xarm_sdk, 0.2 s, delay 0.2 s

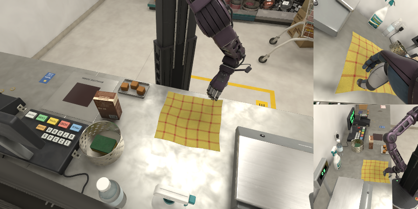R 399 -76 67, 0 0 -100, 42 -91 1, 28, tips 13 19 104, 18 59 105, 3 59 105, -10 60 102, -23 62 92. Camera 778 -568 717, -56 26 -78, 46 89 -3
arm.set_servo_cartesian([399.3, -76.2, 66.5, 179.7, -0.1, 24.6])
arm.set_gripper_position(293)
arm.move_thumb(12.9, 19.0, 104.0)
arm.move_index(17.5, 59.5, 105.2)
arm.move_middle(3.5, 59.2, 105.1)
arm.move_ring(-10.2, 60.4, 101.9)
arm.move_little(-22.8, 61.7, 91.8)

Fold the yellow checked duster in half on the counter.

arm.set_servo_cartesian([399.8, -49.9, 58.6, 180.2, 0.1, 23.8])
arm.move_thumb(13.0, 18.9, 104.0)
arm.move_middle(3.4, 59.3, 105.1)
arm.move_ring(-10.2, 60.4, 102.0)
arm.move_little(-22.9, 61.5, 91.8)
